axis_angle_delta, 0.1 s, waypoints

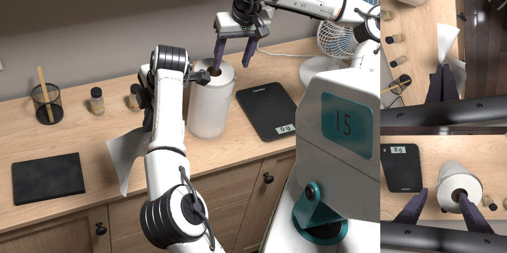R 384 -446 1102, 7 -8 -99, 81 59 1, 70. L 481 -147 1106, 21 -15 -97, -71 66 -26, 2. Camera 176 516 1962, 19 -62 -76, -92 -39 9

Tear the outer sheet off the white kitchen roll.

right position: -0.4 3.3 1.3; rotation: 0.90 -0.23 -0.36 5.7; gripper: 9.5
left position: 0.0 -0.1 0.0; rotation: -0.52 0.81 -0.28 0.3; gripper: 0.0
